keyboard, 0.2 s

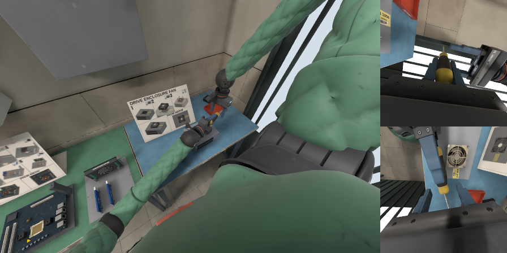R 158 512 531, 0 100 0, -74 0 67, 60. L 135 530 503, 67 5 74, 3 -100 3, 29. Base. Head -38 50. Camera 776, 0 77 64, 100 0 0

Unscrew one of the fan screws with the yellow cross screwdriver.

R> d4 r13 w6 L> x29
